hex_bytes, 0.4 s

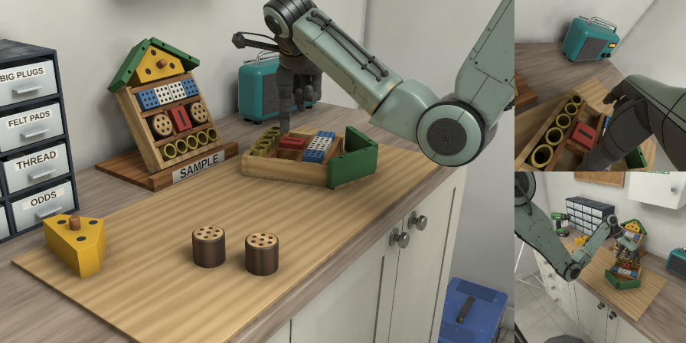R 77 348 1091, 1 100 2, 32 -2 95, 83, tips 19 -13 147, 20 126 148, 8 52 90, -13 49 79. Base. Camera 469, 0 40 92, 100 0 0

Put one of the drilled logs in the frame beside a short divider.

8274F67CB80C80C67D6598008718137FD756819800800800800800800800800800
